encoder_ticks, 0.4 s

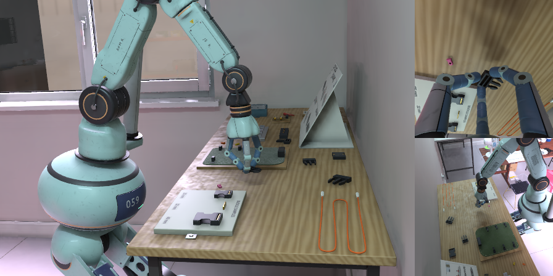R joints -11 13 121 -3 31 10, 384 80 61, 6 2 -100, 100 6 6, 25, tips 0 -15 142, 22 7 145, -22 7 144. Torso joints 184. Base. Camera 961 -1192 482, -47 85 -23, 88 47 -5
1925,2201,3430,2015,2400,2158,25,0,-15,142,22,7,145,-22,7,144,184,0,0,2048

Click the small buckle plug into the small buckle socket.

1984,2153,3512,2046,2357,2008,10,0,-15,142,8,5,140,-8,5,139,184,0,0,2048
